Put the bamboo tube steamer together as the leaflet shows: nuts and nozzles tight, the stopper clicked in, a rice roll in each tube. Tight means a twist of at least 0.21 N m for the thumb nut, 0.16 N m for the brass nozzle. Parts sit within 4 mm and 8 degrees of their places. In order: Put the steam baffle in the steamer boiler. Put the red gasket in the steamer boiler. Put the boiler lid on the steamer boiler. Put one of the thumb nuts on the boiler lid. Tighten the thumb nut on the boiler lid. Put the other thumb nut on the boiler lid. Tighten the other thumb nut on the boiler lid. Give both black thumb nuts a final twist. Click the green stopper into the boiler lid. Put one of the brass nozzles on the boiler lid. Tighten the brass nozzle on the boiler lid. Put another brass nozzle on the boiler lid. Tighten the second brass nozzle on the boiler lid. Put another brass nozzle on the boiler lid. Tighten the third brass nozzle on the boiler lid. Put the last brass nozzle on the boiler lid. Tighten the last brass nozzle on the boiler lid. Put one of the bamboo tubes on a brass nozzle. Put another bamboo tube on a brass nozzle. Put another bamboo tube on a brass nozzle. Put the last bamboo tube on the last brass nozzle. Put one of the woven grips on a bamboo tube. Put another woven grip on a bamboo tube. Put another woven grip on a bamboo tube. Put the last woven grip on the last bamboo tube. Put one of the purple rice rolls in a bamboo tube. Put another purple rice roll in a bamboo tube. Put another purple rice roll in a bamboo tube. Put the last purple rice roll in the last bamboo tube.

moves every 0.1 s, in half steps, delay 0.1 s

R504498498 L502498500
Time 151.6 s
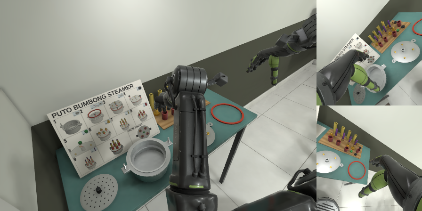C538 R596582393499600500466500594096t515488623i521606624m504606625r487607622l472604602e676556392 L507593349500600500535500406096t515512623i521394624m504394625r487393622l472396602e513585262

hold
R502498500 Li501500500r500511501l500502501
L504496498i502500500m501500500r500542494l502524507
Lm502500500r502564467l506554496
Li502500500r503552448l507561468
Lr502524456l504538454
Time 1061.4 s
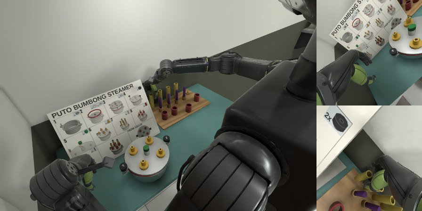C538 R481636445499600499420500561026t515519624i515575626m506543574r490540566l478539559e578581425 L438626315500600500536500407041t515481624i523425625m506425625r490460566l478461560e485633266

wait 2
Rt500502500i500497500
R502498498t500506499i500493499m500500499r500500499l501500499
Rt500501500i500497500m500501500r500500501l501500500
Rt500506499i500494499m500500499r500500499
R502498500t500500501i500499500m500500501r500500501l500500501
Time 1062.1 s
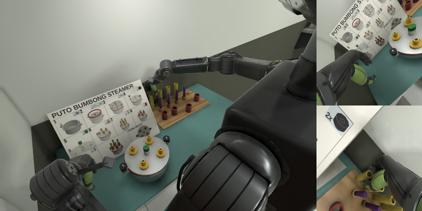C538 R481636445499600499420500561020t515522624i515571625m506543574r490540565l479539559e578582425 L438625315500600500536500407041t515481624i523425625m506425625r490460566l478461560e485633266

Rt500505500i500494499m500500499r500500499l500501499
Rt500507501i500497501m500500501r500500501l500500501
Rt500504500i500497500
Rt500504500i500497500l500500501
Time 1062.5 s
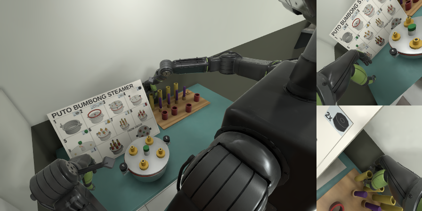C538 R481636445499600499420500561014t515526624i515567625m506543573r490540565l479539559e577582425 L438625315500600500536500407041t515481624i523425625m506425625r490460566l478461560e485633266

Rt500502499
Rt500507498i501493498m500500498r500500498l500500498
Rt501511497i502489497m500500497r500500497l500500497
Rm500500497l501500497
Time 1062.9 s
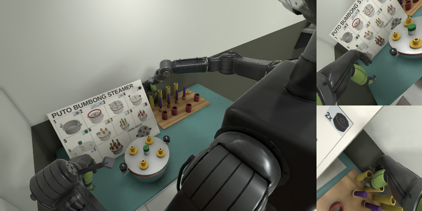C538 R481636445499600499420500561012t515528624i515566625m506543574r490540566l479539560e577582425 L438625315500600500536500407041t515481624i523425625m506425625r490460566l478461560e485633266

Rm500500497r500500497l501501497
Ri501490497m500500497r500500497
Rm500500497r500500497l500500498
R502498500m500500497r500500497l500500498
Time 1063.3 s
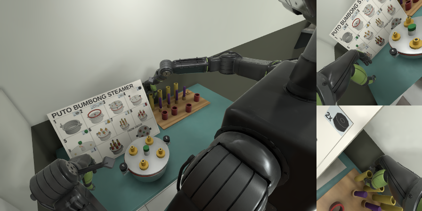C538 R481636445499600499420500561011t515529624i516565625m506543570r490540562l479540556e577582425 L438625315500600500536500407041t515481624i523425625m506425625r490460566l478461560e485633266

R502494500
R502488498m500500497r500501497l500501498
R502480498
R504476498m500500497r500501498l500501498
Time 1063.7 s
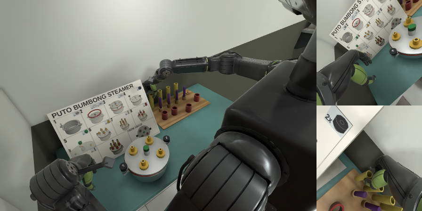C538 R481635445499600499420500561011t515529624i516565625m507543567r490540559l479540553e577581425 L438626315500600500536500407041t515481624i523425625m506425625r490460566l478461560e485633266

R504472500
R504468500m500501498r499501498
R504458498
R508444496
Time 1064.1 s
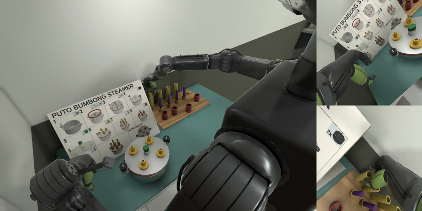C538 R481630445499600499420499561011t515529624i516565625m507544564r490541557l479541552e578579425 L438625315500600500536500407041t515481624i523425625m506425625r490460566l478461560e485633266

R508432496
R504428496e498462504
R504430494
R506430490
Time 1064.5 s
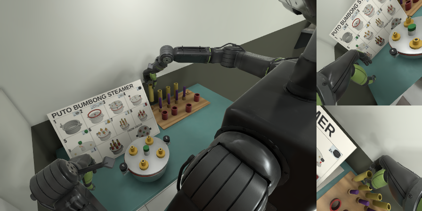C538 R482617444499600499420499561011t515529624i516565625m507544563r490542556l479541551e579573426 L438625315500600500536500407041t515481624i523425625m506425625r490460566l478461560e485633266

R511438477
R520446459500496500500
R529464445500494500500
R533482432500494500500e522490507
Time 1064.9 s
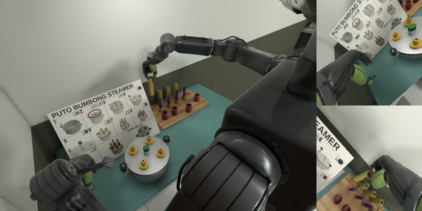C538 R483604439499600500420499560011t515529624i516565625m507544563r490542556l479541551e580567427 L438626315500600500536500407041t515481624i523425625m506425625r490460566l478461560e485633266

R535494426500492498500
R534498424500492498500
R532498424498492500500t502511497m500501500r500501499l500501499
R532500424498492500500
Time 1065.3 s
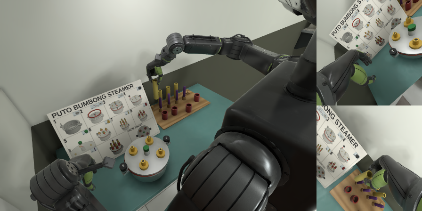C538 R490601424499600500417499555011t515529624i516565625m507544563r490542556l479541551e585566429 L438625315500600500536500407041t515481624i523425625m506425625r490460566l478461560e484634266

R528500423500492500500
R520498421500492498500e490494498
R504498420498490498500
R482498423500488500500
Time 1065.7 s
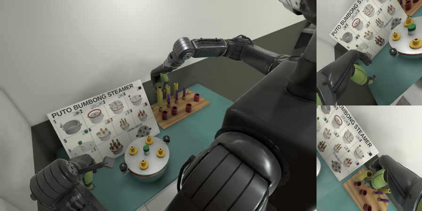C538 R496602407499600500414499550011t516529624i516565625m507545563r490542555l478542550e586566429 L438625315500600500536500407041t515481624i523425625m506425625r490460566l478461560e484633266

R467498427500486500500
R459498430500486500500
R459496430498486500500e437492475
R461496430498486500500
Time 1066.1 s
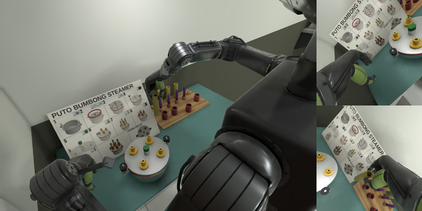C538 R489602392499600500409499542011t516529624i516565625m507545563r490542555l478542550e574566425 L438626315500600500536500407041t515481624i523425625m506425625r490460566l478461560e485633266

R463496430500488500500
R463498428500488500500
R461498430500486502500
R459498432500486502500
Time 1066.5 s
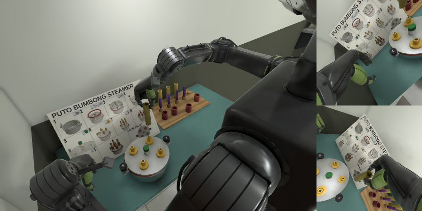C538 R480601376500600499406500533011t516529624i516565625m507545563r490542555l478542550e561565419 L438626315500600500536500407041t515481624i523425625m506425625r490460566l478461560e484633266

R461498432500488500500
R463496430500488500500e446492454
R465498434500488502500
R469502441500488502500e462482462
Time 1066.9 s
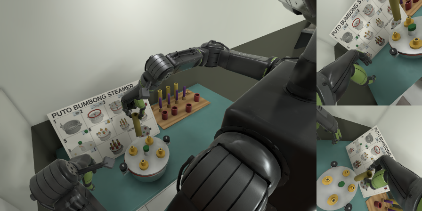C538 R471601361500600499403500524011t516529624i516565625m507545563r490542555l478542550e549564410 L438625315500600500536500407041t515481624i523425625m506425625r490460566l478461560e485633266

R478508455500490502500e475470471 Le498502500
R487506475e485472481
R498510490e494486490
R500508496
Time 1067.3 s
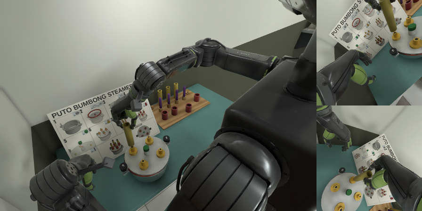C538 R465603351500600500401500517011t516529624i516565625m507545563r490542555l478542550e543559403 L438626315500600500536500407041t515481624i523425625m506425625r490460566l478461560e484634266

R502510500e498494498
R504508502
R504502502
R504502500
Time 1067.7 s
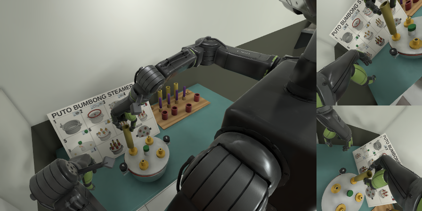C538 R465605351499600500401499517011t516529624i516565625m507545563r490542555l478542550e543558403 L438625315500600500536500407041t515481624i523425625m506425625r490460566l478461560e485633266

hold
hold
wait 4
R506500500
R508502500
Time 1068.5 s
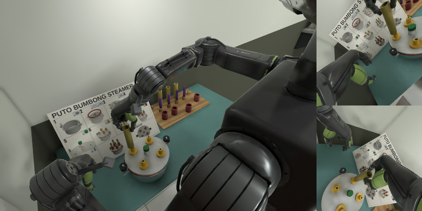C538 R465606351499600500401499517011t516529624i516565625m507545563r490542555l478542550e543558403 L438626315500600500536500407041t515481624i523425625m506425625r490460566l478461560e485633266

R508502502
R506502502
hold
hold
